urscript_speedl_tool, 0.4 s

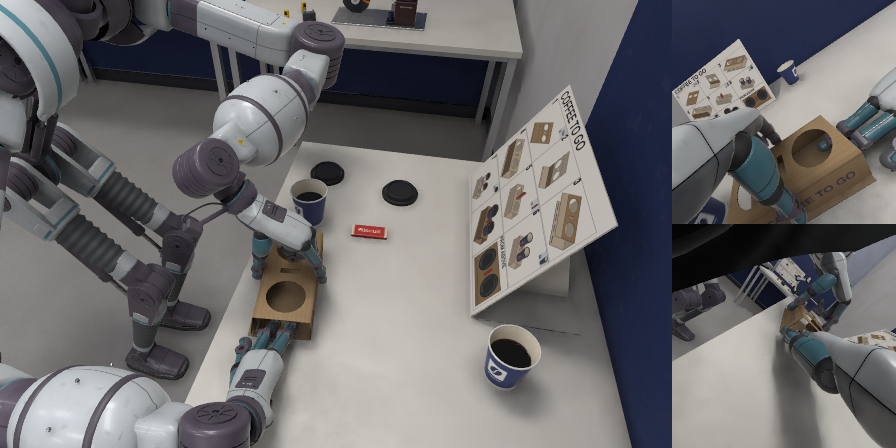R -104 760 373, 18 97 19, 15 -22 96, 35, tips 72 128 92, 38 177 120, 6 190 126. L -80 671 570, 7 100 -1, -99 7 12, 71, tips 21 8 154, 23 -113 157, 9 -54 93. Camera 1521, 0 69 72, 100 0 0

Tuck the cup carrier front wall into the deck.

speedl(in_tool([0.000, 0.000, 0.000, 0.00, 0.00, 0.00]), a=5) # right
rq_move(214) # right
set_thumb([0.000, 0.000, 0.000]) # right
set_index([-0.001, -0.001, 0.003]) # right
set_middle([0.000, 0.006, -0.010]) # right
speedl(in_tool([0.002, 0.001, 0.002, 0.01, 0.01, 0.00]), a=5) # left
rq_move(137) # left
set_thumb([0.000, 0.000, 0.000]) # left
set_index([-0.003, -0.003, 0.002]) # left
set_middle([0.000, 0.000, 0.000]) # left
